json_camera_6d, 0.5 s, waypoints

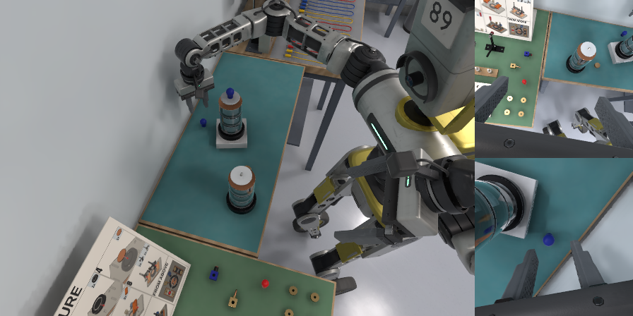R -129 -172 974, 1 55 84, -87 42 -27, 42. L 184 72 478, -55 26 79, 35 -79 51, 110. Base. Camera 867, -1 -54 -84
{"right": {"position": [-0.129, -0.172, 0.974], "rotation": [0.499, 0.723, -0.478, -0.867, 0.422, -0.265], "gripper": 0.042}, "left": {"position": [0.184, 0.072, 0.478], "rotation": [-0.758, -0.553, -0.345, 0.346, -0.790, 0.506], "gripper": 0.110}, "base": [0.000, 0.000, 0.000]}

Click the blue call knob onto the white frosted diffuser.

{"right": {"position": [-0.129, -0.151, 1.066], "rotation": [0.580, 0.679, -0.449, -0.814, 0.489, -0.313], "gripper": 0.042}, "left": {"position": [0.184, 0.072, 0.478], "rotation": [-0.760, -0.552, -0.344, 0.344, -0.790, 0.508], "gripper": 0.110}, "base": [0.000, 0.000, 0.000]}
